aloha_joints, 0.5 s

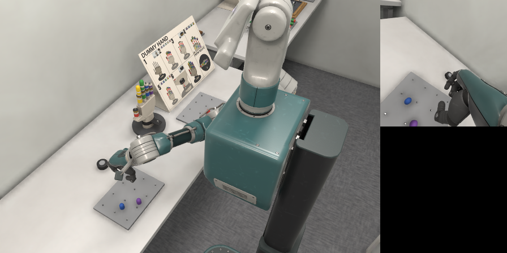R joints 29 18 -63 111 0 -93 66, 452 45 871, 1 0 -100, 100 -4 1, 18, tips 17 24 106, 17 70 108, 7 44 74, -10 40 66, -21 39 60. Torso joints 776. Base. Camera -84 516 1809, 35 -61 -71, -87 -50 0
[0.501, 0.314, -1.100, 1.941, -0.007, -1.615, 1.154, 0.18, 0.017, 0.024, 0.106, 0.017, 0.070, 0.108, 0.007, 0.044, 0.074, -0.010, 0.040, 0.066, -0.021, 0.039, 0.060, 0.776, 0.000, 0.000, 0.000]

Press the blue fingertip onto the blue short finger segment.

[0.444, 0.187, -1.206, 1.745, -0.137, -1.518, 1.251, 0.18, 0.017, 0.024, 0.106, 0.017, 0.070, 0.108, 0.007, 0.043, 0.073, -0.010, 0.040, 0.066, -0.021, 0.039, 0.060, 0.776, 0.000, 0.000, 0.000]
